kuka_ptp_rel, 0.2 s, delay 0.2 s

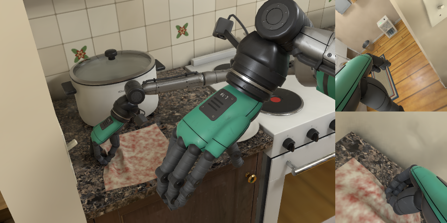R joints 25 65 -16 70 72 -51 -11, 526 -566 13, 2 -1 -100, 100 -5 3, 0, tips 16 49 119, 21 57 124, 4 57 124, -12 56 122, -28 58 109. L joints 118 9 -86 83 -102 91 -106, 489 -85 333, 0 0 -100, -100 0 0, 96, tips 15 12 123, 21 -106 124, 4 -106 125, -13 -107 122, -28 -104 102. Torso joints 321. Camera 669 220 669, -34 -77 -54, -90 44 -6

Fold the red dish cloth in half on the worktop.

R: PTP_REL {A1 -1.45, A2 0.81, A3 1.03, A4 1.10, A5 0.56, A6 1.26, A7 0.32}
R: SET_thumb({thumb_x 0.0, thumb_y 1.1, thumb_z -0.6})
R: SET_index({index_x -0.4, index_y -1.3, index_z 0.2})
